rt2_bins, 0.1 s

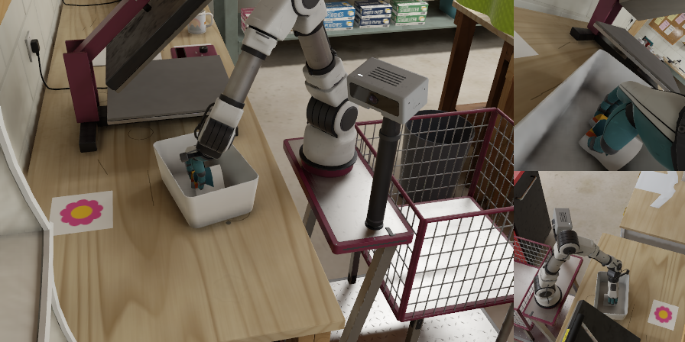R 680 3 49, 0 -2 -100, 25 -97 2, 33, tips 15 23 124, 21 70 125, 4 71 125, -13 71 122. Camera 786 1201 925, -18 -80 -58, -98 21 1

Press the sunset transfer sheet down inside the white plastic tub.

0 128 128 128 128 128 128 153 128 127 128 128 130 128 128 129 128 128 129 128
